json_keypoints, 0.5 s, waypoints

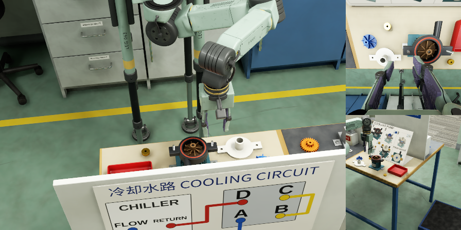R 681 68 144, 0 0 -100, -7 -100 0, 44. Camera 1504 -140 1115, -67 8 -73, 17 98 -5
{"arm": {"points": [680.7, 67.9, 263.8, 682.9, 100.0, 143.9, 678.3, 36.6, 143.7]}}

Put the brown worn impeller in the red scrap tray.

{"arm": {"points": [699.4, 0.3, 244.4, 701.8, 32.3, 124.5, 697.3, -31.1, 124.4]}}
